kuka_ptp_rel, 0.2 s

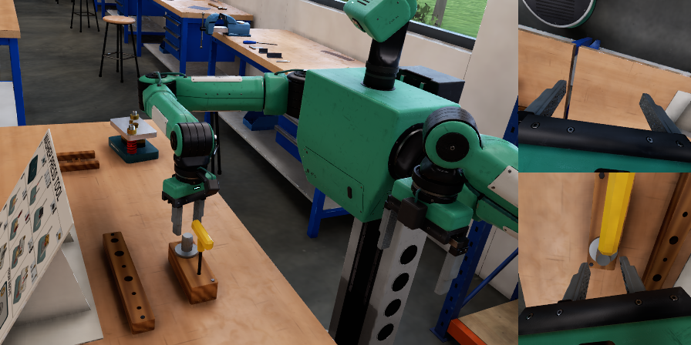R joints 85 27 -86 111 -94 94 -20, 497 -47 997, 1 0 -100, 97 24 1, 45. L joints 122 90 -89 132 -67 114 -133, 332 418 1172, 0 0 -100, 0 100 0, 110. Torso joints 654. Base. Camera 893 802 1592, -50 -75 -43, -85 51 11

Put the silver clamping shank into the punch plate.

R: PTP_REL {A1 -0.64, A2 -0.12, A3 -0.49, A4 0.20, A5 -0.80, A6 -0.50, A7 0.31}
